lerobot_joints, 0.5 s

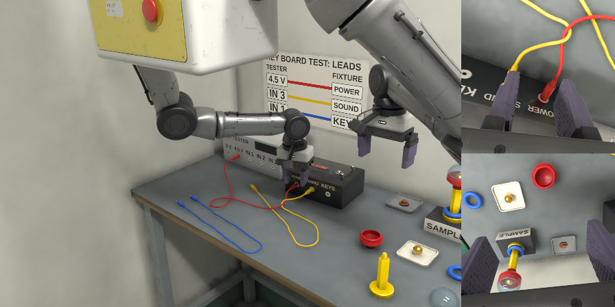R joints 27 37 -53 112 43 -97 55, 399 -185 251, 0 0 -100, 0 100 0, 94. L joints 15 8 -37 76 14 -81 50, 440 104 84, 4 1 -100, -30 96 -1, 39. Torso joints 601. Camera -450 -607 655, 62 68 -39, 72 -69 -7
{"right_j1.pos": 26.5, "right_j2.pos": 37.2, "right_j3.pos": -53.0, "right_j4.pos": 112.3, "right_j5.pos": 43.4, "right_j6.pos": -96.8, "right_j7.pos": 55.5, "right_grip.pos": 100, "left_j1.pos": 14.8, "left_j2.pos": 8.4, "left_j3.pos": -36.9, "left_j4.pos": 76.0, "left_j5.pos": 13.8, "left_j6.pos": -81.5, "left_j7.pos": 50.4, "left_grip.pos": 42, "t1.pos": 601.3}

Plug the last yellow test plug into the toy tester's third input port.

{"right_j1.pos": 26.5, "right_j2.pos": 37.2, "right_j3.pos": -53.0, "right_j4.pos": 112.3, "right_j5.pos": 43.4, "right_j6.pos": -96.8, "right_j7.pos": 55.5, "right_grip.pos": 100, "left_j1.pos": 10.1, "left_j2.pos": 10.5, "left_j3.pos": -27.3, "left_j4.pos": 79.7, "left_j5.pos": 13.1, "left_j6.pos": -83.3, "left_j7.pos": 63.6, "left_grip.pos": 49, "t1.pos": 601.4}
